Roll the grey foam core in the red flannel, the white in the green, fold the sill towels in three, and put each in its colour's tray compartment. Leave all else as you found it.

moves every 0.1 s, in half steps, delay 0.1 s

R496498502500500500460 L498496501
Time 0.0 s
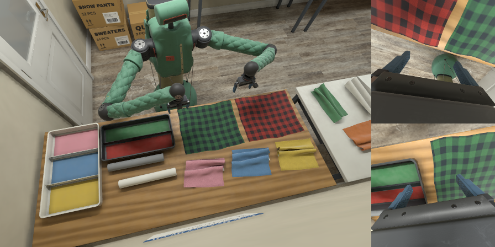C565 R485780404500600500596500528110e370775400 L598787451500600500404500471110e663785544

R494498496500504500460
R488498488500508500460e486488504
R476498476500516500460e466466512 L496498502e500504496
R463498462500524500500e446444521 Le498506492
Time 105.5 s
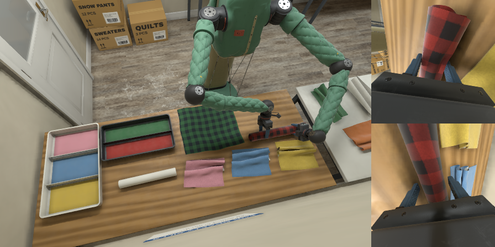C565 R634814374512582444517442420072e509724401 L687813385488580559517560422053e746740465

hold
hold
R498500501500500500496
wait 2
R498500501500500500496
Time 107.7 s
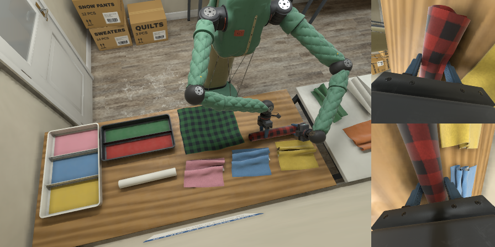C565 R634815373512582444517443420053e509724401 L687813385488579560517561422053e746741465

hold
R498500501500500500505 L500500500497500499500
R498498501505500502500 L499500498
R498498501512500503500 L501498497495500498500
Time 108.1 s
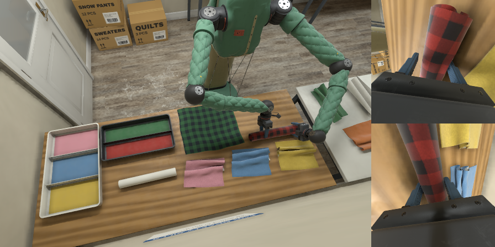C565 R634815374512582444517443420053e509724401 L687813385488580559517560422071e746740465

R499498498522500505500 L502496495495500498500
R499498498529500506500 L504494494492500497500
R499496498534500506500 L502490495490500498500
R499496498536500507500 L505488496488500497500
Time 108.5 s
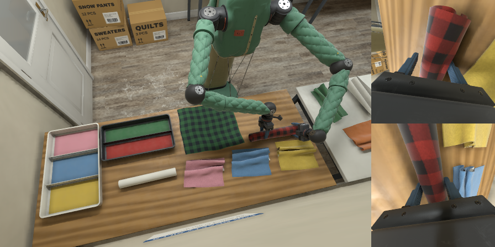C565 R634815373509591459519458411053e510722401 L687813384489582556517557420072e748740466

R500496500536500507500 L507490497488500497500
R498498501536500507500e527506496 L511490499485500496500
R497500499538500506500 L513492500483500497500
R499496498538500506505 L515492500480500496500
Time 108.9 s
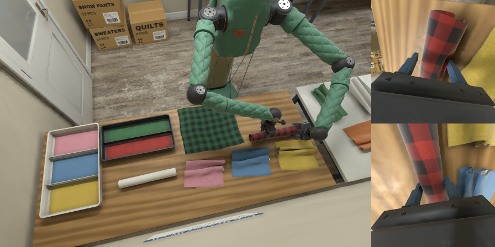C565 R634815373504598480520479404053e512722401 L689812383491586549518550416072e750738468

R499498498537500509500 L515494500483500497500
R499498498536500507500 L516496501486500498500
R499498498536500507500 L519498502485500496500e510496511
R497498499536500507500 L519500502483500497500e512496512
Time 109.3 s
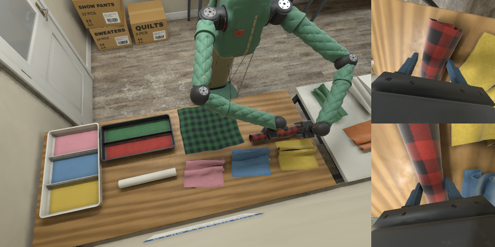C565 R634814372499600507520507402054e517724400 L693811383493592539519539410072e755737473

R499496498536500507500 L514498502485500496500
R497498499539500508500 L512502503488500497500
R500496500536500507500 L510502502490500498500
R500498500536500507500 L510504502490500498500
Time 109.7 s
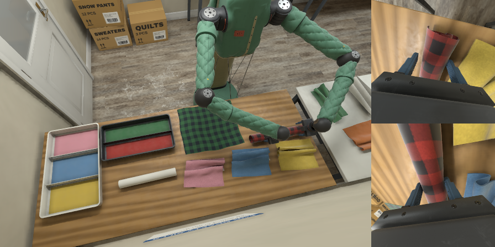C565 R634814371494594533519533408054e523730400 L696812383495596529520529407072e759735478

R499496498532500507500 L507504501490500498500
R497498499528500507500 L507502501490500498500
R498498501520500504500 L503502501
R496498502512500503500 L501500502497500499500
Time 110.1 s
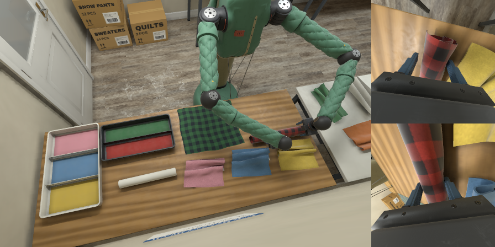C565 R635814371490584554517555418053e532735401 L698813383496597522520523405072e761735481

hold
hold
hold
L499496503500500500496
hold
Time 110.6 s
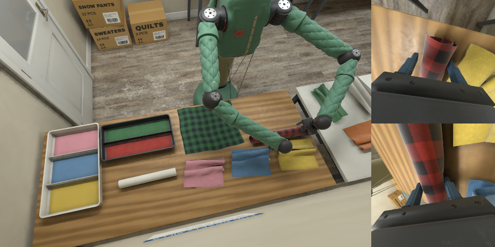C565 R635814371489580558516560421053e534737401 L699814383497598521520521404072e761735481

hold
hold
L496496502500500500496
hold
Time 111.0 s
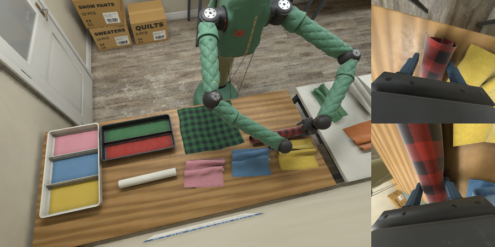C565 R635814371489580558516560421053e534737401 L699814383496598521520522404068e761735481

L498496501500500500496
hold
L498496501499500498496
hold
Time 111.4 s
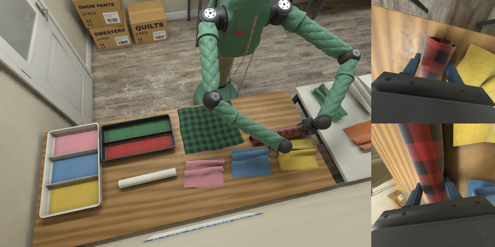C565 R635814371489580558516560421053e534737401 L699814383496598521520522405060e761735481

R498498501500500500500 L496496502500500500496
hold
L497498504500500500496
hold
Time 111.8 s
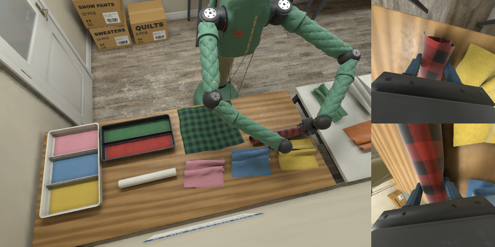C565 R635814371489580559517560422053e534737401 L699814383497598521520522405054e761735481

L498496501500500500496
L498496501
hold
hold
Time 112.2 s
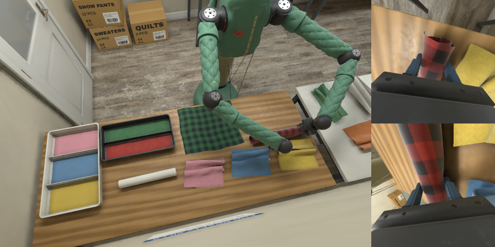C565 R635814371489580559517560422053e534737401 L699814383496598521521522405053e761735481

hold
R497498504500500500519
hold
hold
hold
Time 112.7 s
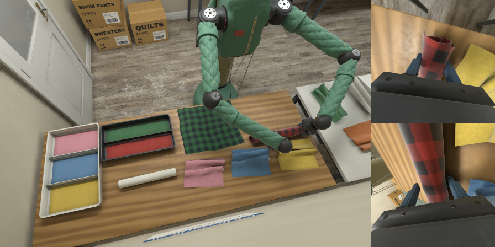C565 R634813371488580559517560422071e534737401 L699814383496598521521521405053e761735481

R499502498
R499502498496500500500
R499500498490500498500
R499498498480500496500
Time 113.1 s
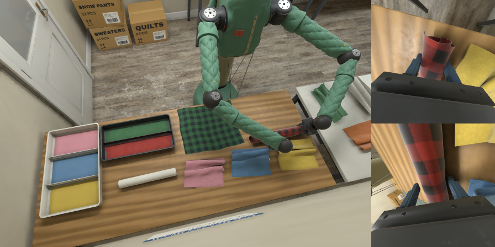C565 R635814371488581558517559421070e535736401 L699814383496598521521522405053e761735481

R501496497472500493500e486480498
R502492499467500491500
R503488501465502492500
R504494503464500493500
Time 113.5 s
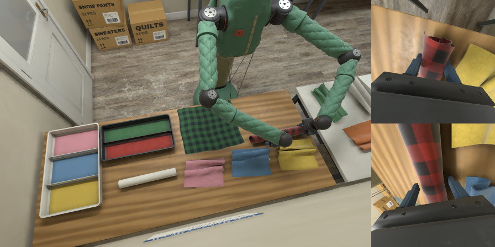C565 R635813370492591541519542411072e529731400 L699814383496598521520522405053e761735481

R505492502463500491500
R508494503463500491500
R508496503464500493500
R511494506464500493500
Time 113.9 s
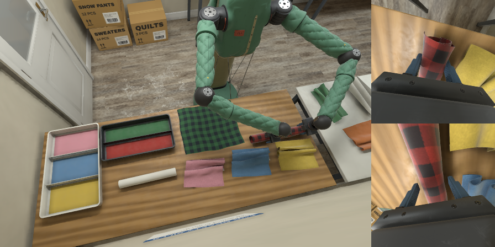C565 R637813370497599516520516403072e522726400 L699814383496598521521522405053e761735481

R514494507464500493500
R517496508464500493500
R523496507464500493500
R529498511464500493500e527490496
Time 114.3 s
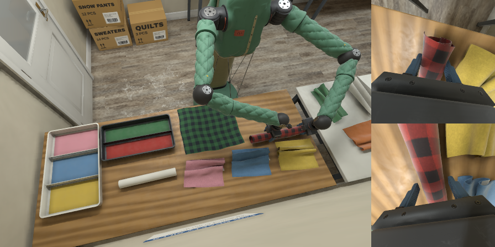C565 R640813371502600490520490403072e519721400 L699814383496598521521522405053e761735481

R536500512464500493500
R545498512465500492500
R552496513468500493500
R555500514472500493500
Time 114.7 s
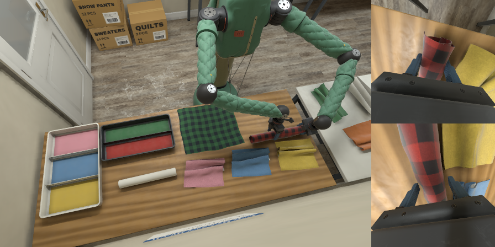C565 R649813373507594466519465408072e524718399 L699814383496598521521522405053e761735481

R554500512480500494500
R538504506488500497500
R520510500
R505508497497500499500 L496496502
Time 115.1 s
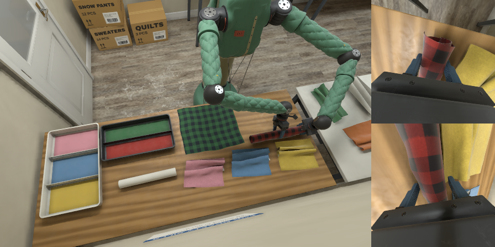C565 R659814375510588454518453413072e534720399 L699814383496598521521522405053e761735481

hold
hold
hold
R498498501500500500495
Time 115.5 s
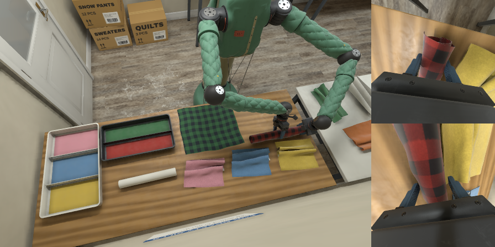C565 R659815374510588454518453414072e535721399 L699814383496598521521522405053e761735481

hold
R498496501500500500495
R498496501500500500495
R498496501500500500495
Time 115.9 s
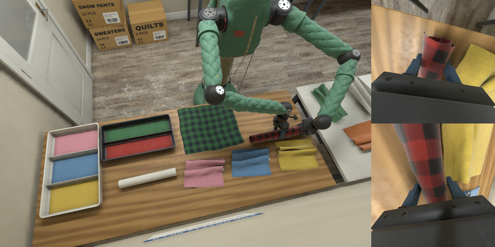C565 R659815374510588454518453414062e535721399 L699814383496598521521522405053e761735481

R497498504500500500495
R497496504500500500495
R496496502500500500495
R498498501500500500495
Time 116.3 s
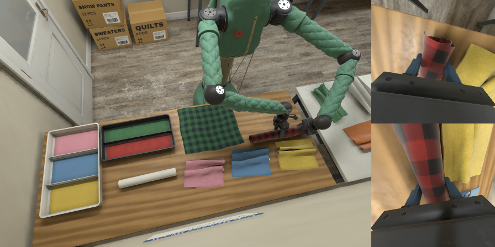C565 R659815374510588454518453414054e535721399 L699814383496598521520522404053e761735481

hold
R499498503500500500495
hold
R497496504500500500504
hold
R498498501
R498498501 L498496501500498500519
hold
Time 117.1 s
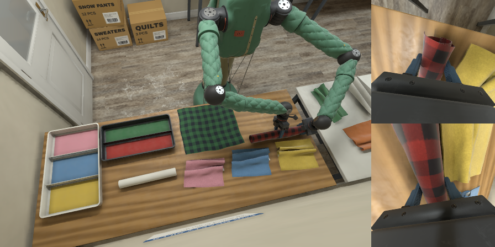C565 R659815374510588454518453414054e535721399 L699814383496598521520522404053e761735481

hold
hold
hold
L496488502497500499500
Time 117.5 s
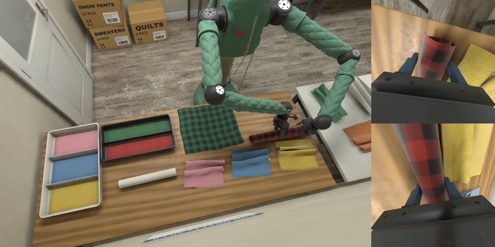C565 R659815374510588454518453414054e535721399 L699814383496598521521522405072e761735481

L496476502
L497456504493500499500
L499438507490500498500e506476504
L498428523488500497500e517470518
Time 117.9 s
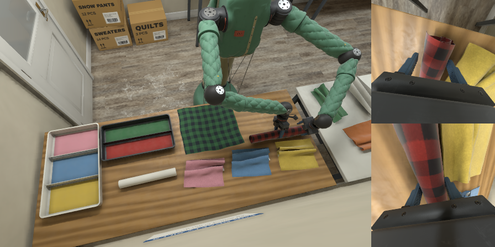C565 R659815374510588454518453414054e535721399 L699808383497598518521518404072e763732483

L495432546489500496500e524474533
L493444565490500498500e529484544
L491446570490500498500
L491458575490500498500
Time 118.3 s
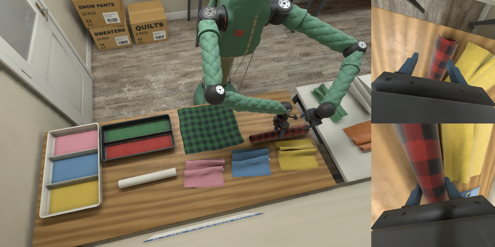C565 R659815374510588454518453414054e535720399 L698797391499599511521511403072e769727491

L492458579490500498500
L493464576493500499500
L495466569493502499500
L495474555495500498500e516490534
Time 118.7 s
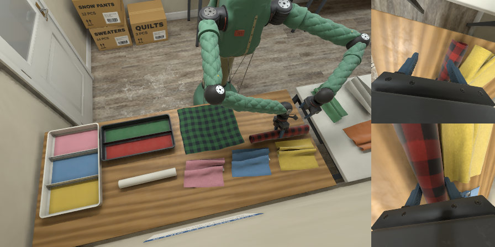C565 R659815374510588454518453414054e535721399 L697788408500600503521503402072e777724506

L494482540497500499500e510492522
L493488523
L496492511500500500500
hold
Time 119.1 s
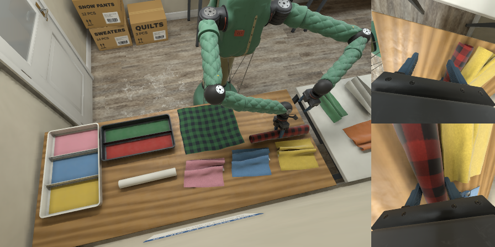C565 R659815374510588454518453414054e535721399 L696785415501600501521501402072e778722510

hold
hold
R497488504503500501500
R495476509507500501500
R491462513514500502500
